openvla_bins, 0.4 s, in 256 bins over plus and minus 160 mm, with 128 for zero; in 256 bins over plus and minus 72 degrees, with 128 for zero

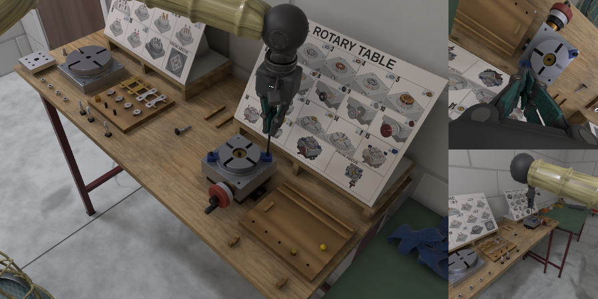R 110 -60 912, 0 70 72, -88 -35 33, 4. Base. Camera 1650, 0 -70 -71

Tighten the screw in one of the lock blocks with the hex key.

131 129 127 127 148 149 0 128 128 128
